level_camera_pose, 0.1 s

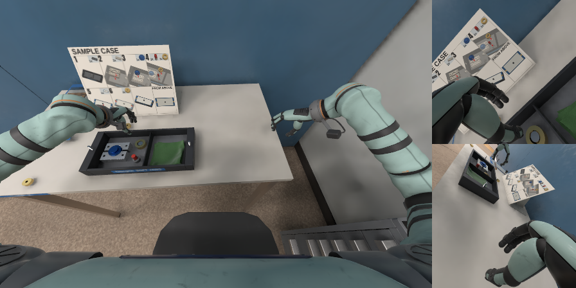R 236 407 324, -7 100 2, -86 -7 50, 39, tips 12 14 105, 18 65 105, 3 65 105. L -312 410 348, 4 100 6, 6 6 -100, 42, tips 12 -12 105, 18 -67 105, 4 -67 105. Base. Head 0 52. Camera 1396, 0 84 55, 100 0 0
R559602331493600502414493550039t500500500i500500500m500500500 L422602337504600506506506400042t500500500i500500500m500500500 B500500500 E500500

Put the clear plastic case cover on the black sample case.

R569603333495600501410495543041t500498500i500501500 L420602339503600505507504400046t501503500i500498500m500498500
